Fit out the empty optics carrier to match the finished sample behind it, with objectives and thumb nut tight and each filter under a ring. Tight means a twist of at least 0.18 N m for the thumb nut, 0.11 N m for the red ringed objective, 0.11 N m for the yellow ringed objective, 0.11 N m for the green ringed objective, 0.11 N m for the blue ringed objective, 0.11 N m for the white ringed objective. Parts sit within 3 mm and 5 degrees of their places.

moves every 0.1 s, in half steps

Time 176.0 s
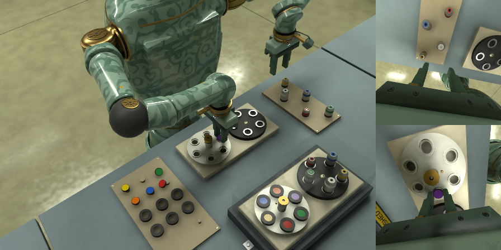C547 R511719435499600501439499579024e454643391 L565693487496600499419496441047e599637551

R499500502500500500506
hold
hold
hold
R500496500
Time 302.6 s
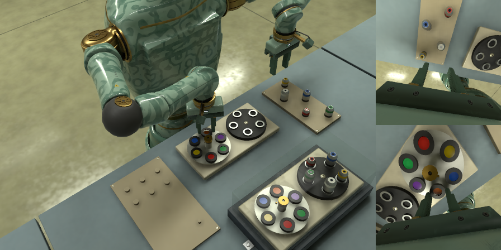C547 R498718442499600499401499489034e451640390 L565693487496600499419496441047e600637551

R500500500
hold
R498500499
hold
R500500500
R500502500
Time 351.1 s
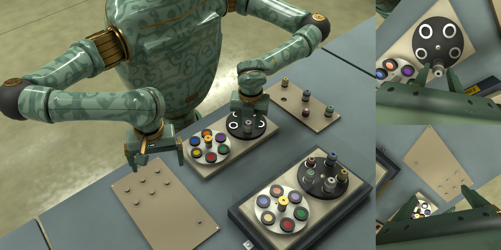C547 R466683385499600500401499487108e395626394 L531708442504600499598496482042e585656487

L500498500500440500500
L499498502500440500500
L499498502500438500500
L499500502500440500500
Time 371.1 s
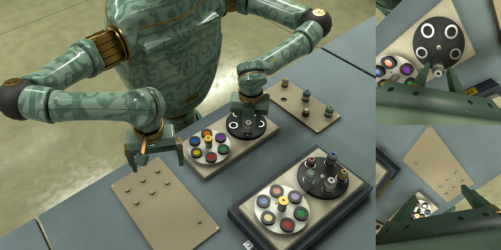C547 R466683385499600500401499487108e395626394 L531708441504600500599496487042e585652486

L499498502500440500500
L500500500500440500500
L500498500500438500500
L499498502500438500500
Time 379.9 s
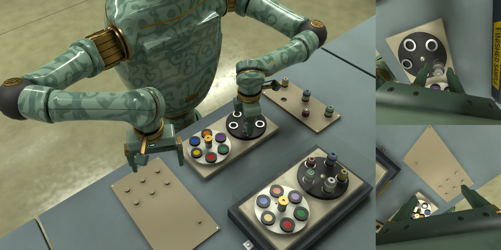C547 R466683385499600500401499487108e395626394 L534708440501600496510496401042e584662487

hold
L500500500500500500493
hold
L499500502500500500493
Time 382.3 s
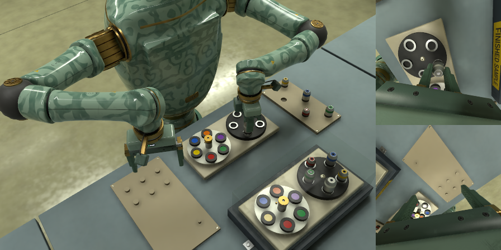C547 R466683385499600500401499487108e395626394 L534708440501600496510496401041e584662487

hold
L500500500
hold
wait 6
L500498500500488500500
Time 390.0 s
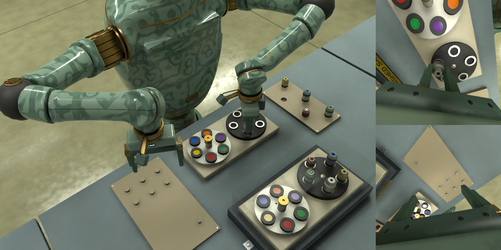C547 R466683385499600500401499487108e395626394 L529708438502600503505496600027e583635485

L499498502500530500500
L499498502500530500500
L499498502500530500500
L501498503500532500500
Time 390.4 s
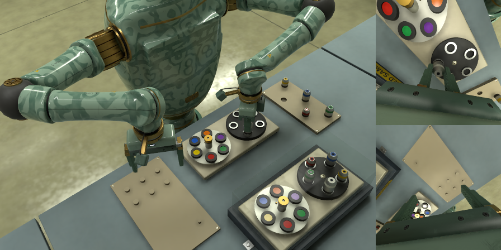C547 R466683385499600500401499487108e395626394 L529708439503600503528496596027e583637485

L501498503500532500500
L499498502503530499500
L499498502503530499500
L499498502500530500500
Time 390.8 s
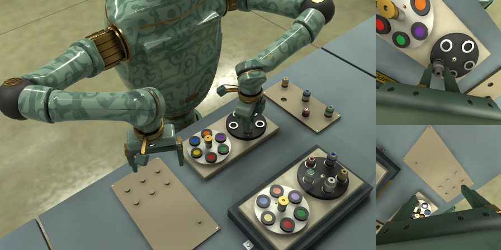C547 R466683385499600500401499487108e395626394 L529708439504600503549496587027e584640485

L499498502500530500500
L499498502501530498500
L499498502500530500500
L499498502502530501500
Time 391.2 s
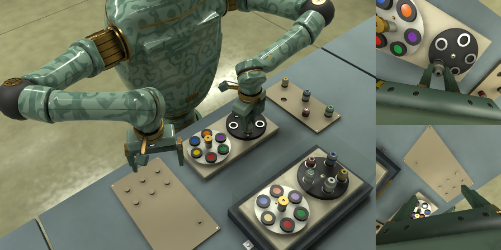C547 R466683385499600500401499487108e395626394 L529708440504600502568496573027e584642486

L499498502503530499500
L499498502501530498500
L499498502500524500500
L499498502500512500500
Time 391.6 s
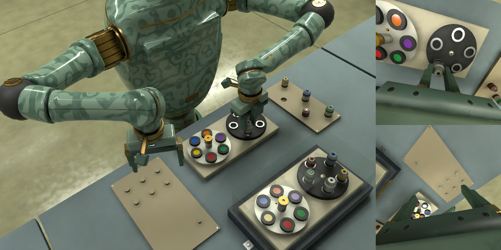C547 R466683385499600500401499487108e395626394 L529708440505600501581496559027e585643486

hold
hold
L499498502500514500500
L499498502503544499500
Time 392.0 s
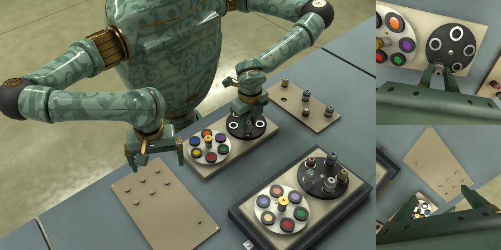C547 R466683385499600500401499487108e395626394 L529708441505600501586495551027e585644486

L499498502503566499500
L499500502501572498500
L501500503500574500500
L501500503501574498500
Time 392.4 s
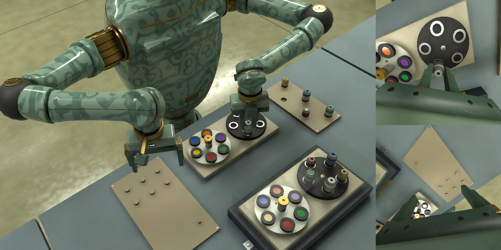C547 R466683385499600500401499487108e395626394 L531708441505600499600495499027e585649486

L502498501501574498500
L502498501503574499500
L502498501503574499500
L500498500501572498500
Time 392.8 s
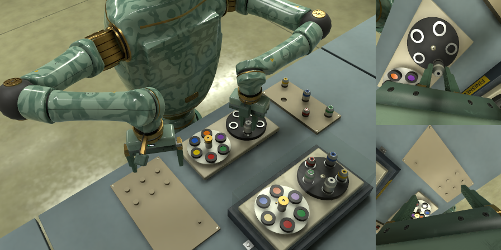C547 R466683385499600500401499487108e395626394 L532708441504600497584495446027e585653487

L500498500500572500500
L500498500500574500500
L500498500501574498500
L500498500501574498500
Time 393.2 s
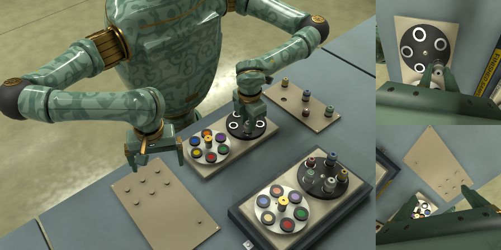C547 R466683385499600500401499487108e395626394 L533708441503600496543495410027e584658487

L500498500503574499500
L500498500502558501500
L500498500500530500500
hold
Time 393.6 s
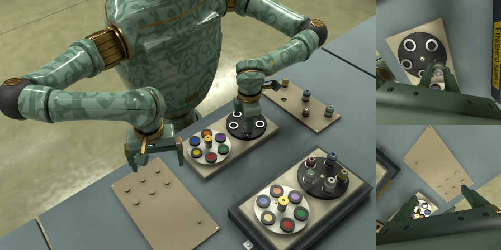C547 R466683385499600500401499487108e395626394 L534708440501600496509496401027e584661487

hold
L500500500500500500515
hold
hold
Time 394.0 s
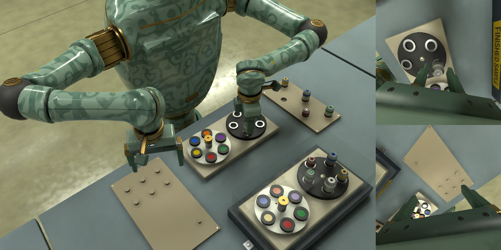C547 R466683385499600500401499487108e395626394 L534708440501600496509496400042e584661487

hold
hold
L499498502
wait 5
L499500502500488500500
L499500502500464500500
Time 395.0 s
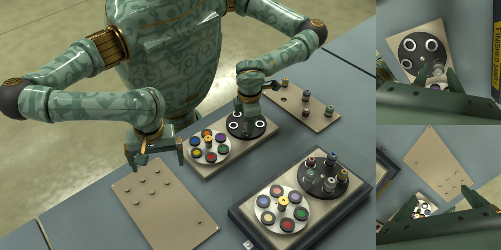C547 R466683385499600500401499487108e395626394 L534708440501600496513496401042e584661487

L499498502498446499500
L500498500498440499500
L502500501499438502500
L502498501499438502500
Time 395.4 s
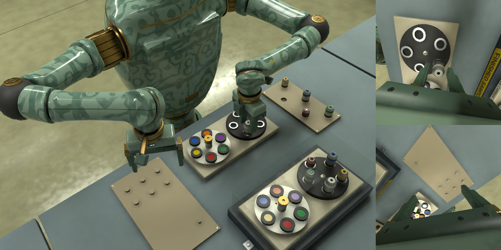C547 R466683385499600500401499487108e395626394 L533708441503600496553495415042e585657487

L499498502500440500500
L497498501498440499500
L499500502498438499500
L500498500497438501500
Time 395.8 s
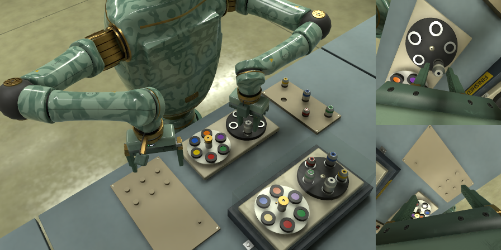C547 R466683385499600500401499487108e395626394 L532708441505600497586494449042e585653486

L500498500499440502500
L500498500500440500500
L499500502500440500500
L499500502498440499500
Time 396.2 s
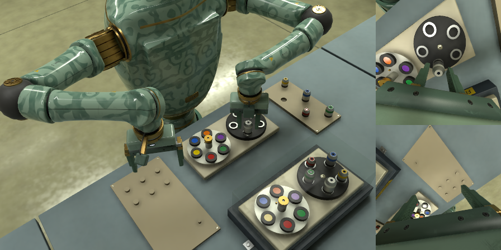C547 R466683385499600500401499487108e395626394 L531708441505600499600495492042e585649486

L499498502498438499500
L500498500499438502500
L500498500499440502500
L502498501500440500500
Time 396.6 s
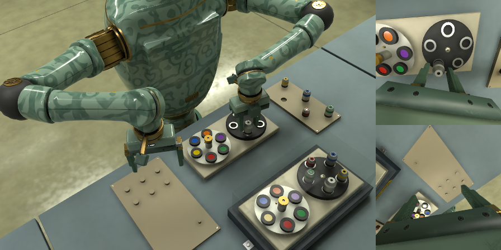C547 R466683385499600500401499487108e395626394 L530708441505600501592495538042e585645486

L501498503500440500500
L499500502498438499500
L499500502498438499500
L499500502500440500500
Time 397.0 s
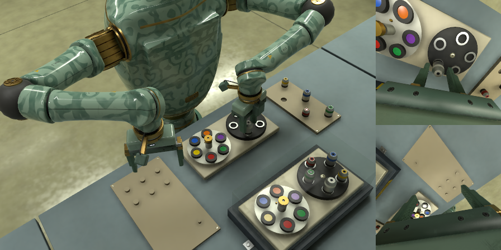C547 R466683385499600500401499487108e395626394 L529708440505600502565495576042e584641485

L500498500499440502500
L500498500500440500500
L500498500500440500500
L497500501498440499500
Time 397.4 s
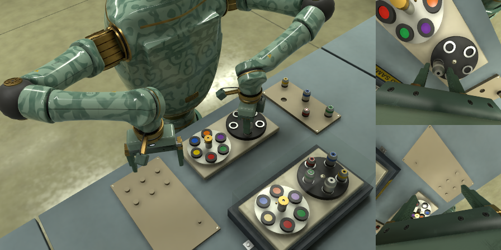C547 R466683385499600500401499487108e395626394 L529708439503600504525496597042e583637485

L500498500498438499500
L500498500499450502500
L499498502499476502500
L501500503500494500500
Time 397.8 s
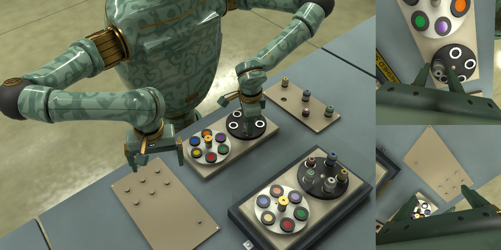C547 R466683385499600500401499487108e395626394 L529708438501600504491497600042e582634485

hold
hold
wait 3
L500498500500500500493
hold
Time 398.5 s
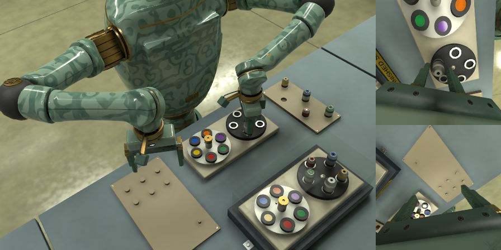C547 R466683385499600500401499487108e395626394 L529708438502600504491496600035e582634485

L499500502500500500493
L499500502
L499500502500500500493
hold
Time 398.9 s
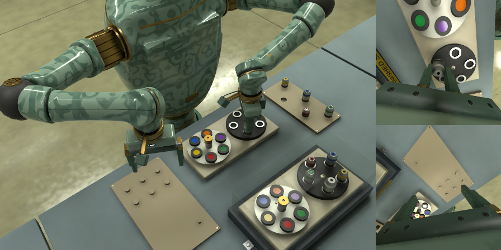C547 R466683385499600500401499487108e395626394 L529708438502600504491496600027e582634485

hold
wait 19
L500498500500516500500
L500498500500546500500
L500498500500570500500
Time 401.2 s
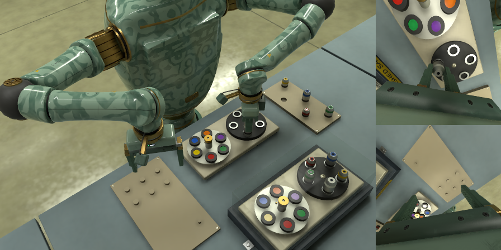C547 R466683385499600500401499487108e395626394 L529708438502600503514496599027e583635485

L500498500501578498500
L500498500501578498500
L500500500503578499500
L499500502503578499500
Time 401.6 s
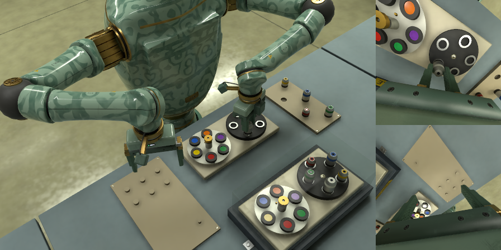C547 R466683385499600500401499487108e395626394 L529708440504600502567495574027e584640485

L499500502503580499500
L499500502503580499500
L499498502500486500500
hold
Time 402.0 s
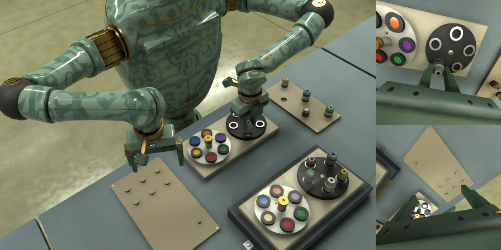C547 R466683385499600500401499487108e395626394 L529708440505600502579495561027e584643486

hold
hold
hold
L499498502500500500515
hold
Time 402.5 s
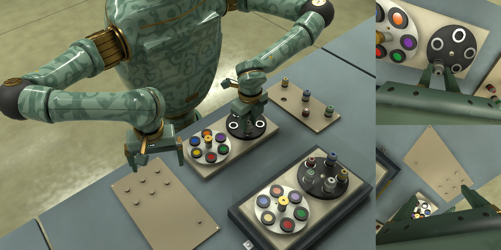C547 R466683385499600500401499487108e395626394 L529708440504600502578495562041e584643486

hold
L500500500
hold
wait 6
L499498502500486500500
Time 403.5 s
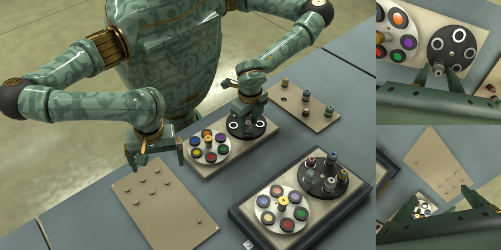C547 R466683385499600500401499487108e395626394 L529708440505600502578495562042e584643485

L499498502500462500500
L499500502498444499500
L502500501498438499500
L500498500499438502500
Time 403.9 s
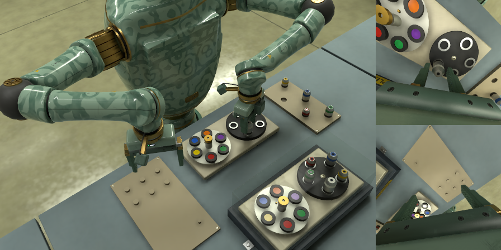C547 R466683385499600500401499487108e395626394 L529708440504600503550496586042e584639485

L500498500499440502500
L500498500500440500500
L499500502500440500500
L499500502498440499500
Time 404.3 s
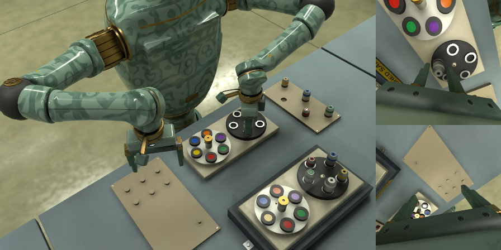C547 R466683385499600500401499487108e395626394 L529708438502600504507496600042e583635485

L501500503498452499500
L500498500
hold
L500498500502500501500
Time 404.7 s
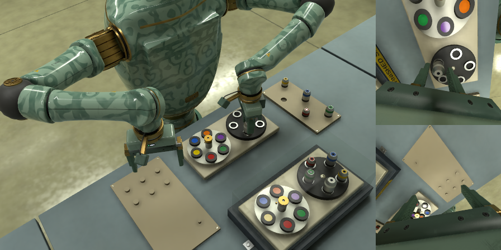C547 R466683385499600500401499487108e395626394 L529708438502600503486497599042e582633485

hold
L499500502500500500500
hold
hold
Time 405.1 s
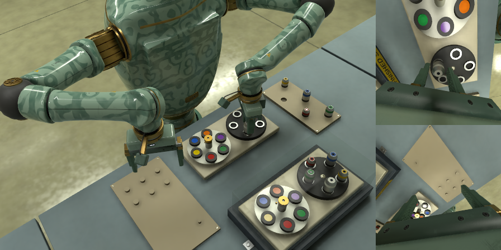C547 R466683385499600500401499487108e395626394 L529708438501600504485497599042e582633484

hold
L499498502500500500493
hold
hold
L500500500500500500493
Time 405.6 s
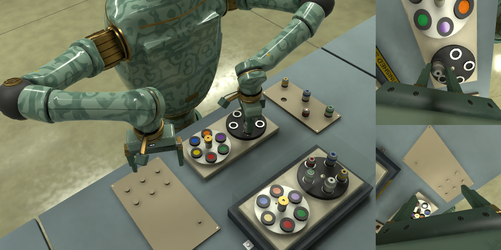C547 R466683385499600500401499487108e395626394 L529708438501600504485497599035e582633484

hold
L500500500500500500493
hold
hold
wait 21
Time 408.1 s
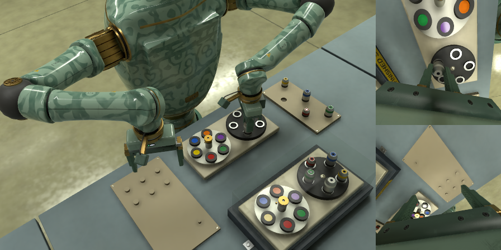C547 R466683385499600500401499487108e395626394 L529708438501600504485496599027e582633484

L500500500500506500500
L500500500500514500500
L500500500500520500500
L500500500500518500500
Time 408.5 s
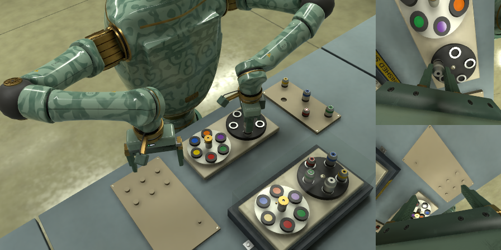C547 R466683385499600500401499487108e395626394 L529708438502600504495496600027e582634485

L500500500500498500500
hold
hold
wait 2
L500500500500498500515
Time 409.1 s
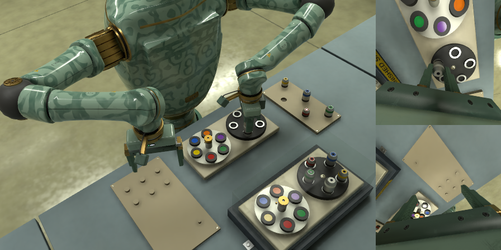C547 R466683385499600500401499487108e395626394 L529708438502600504493496600027e582634485

hold
hold
hold
L499498502
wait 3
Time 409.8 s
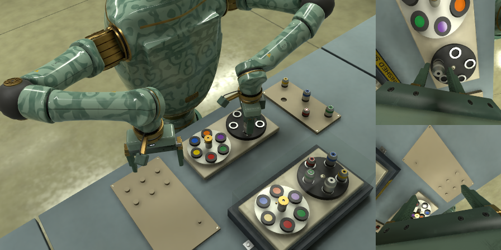C547 R466683385499600500401499487108e395626394 L529708438501600504492496600042e582634485

hold
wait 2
L499488502
L501474503
L502456501
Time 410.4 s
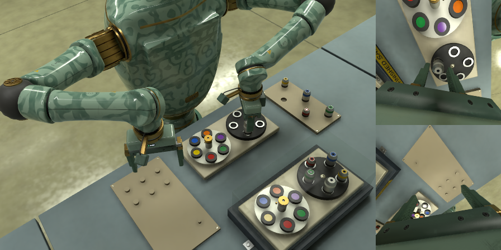C547 R466683385499600500401499487108e395626394 L529705438502600504492496600042e583632485

L508446503
L537456512
L568474519
L584492525500498500500
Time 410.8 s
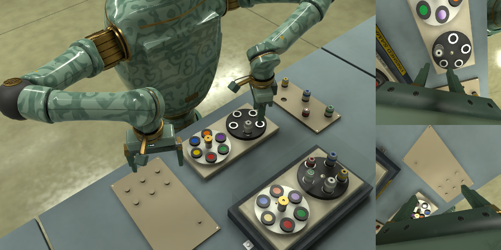C547 R466683385499600500401499487108e395626394 L539697441501600503492497600042e587627493

L586502526
L584506527
L586506526
L588506525500498500500
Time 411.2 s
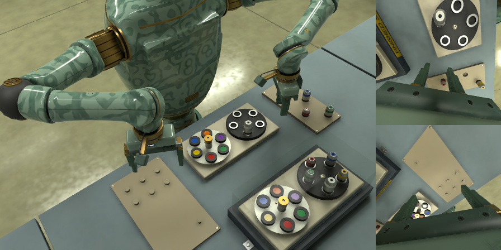C547 R466683385499600500401499487108e395626394 L558698446501600503491497600042e595631507

L588506525500498500503
L587506524
L585506523501498498495
L588504525
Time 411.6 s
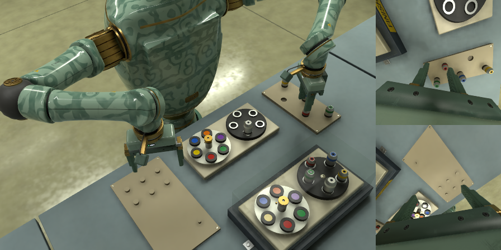C547 R466683385499600500401499487108e395626394 L577699451501600504490496599040e599635520

L590504526
L590506526
L584510525500498500500
L564526519
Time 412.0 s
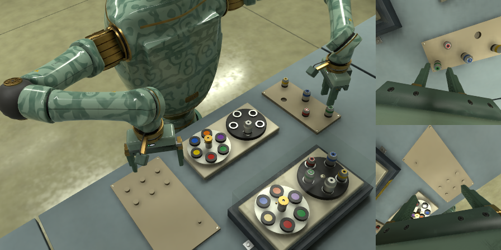C547 R466683385499600500401499487108e395626394 L596701457500600504489496599040e601639529

L543542511e502516508
L523548505
L506544502
L497536501
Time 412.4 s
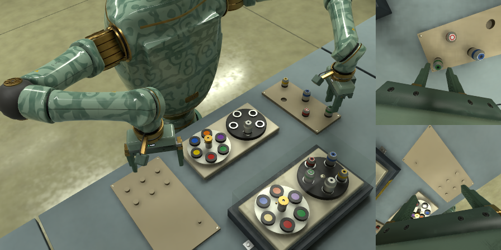C547 R466683385499600500401499487108e395626394 L600712458500600504489496599040e601643529

L497528501
L497520501
L500514500
L500510500
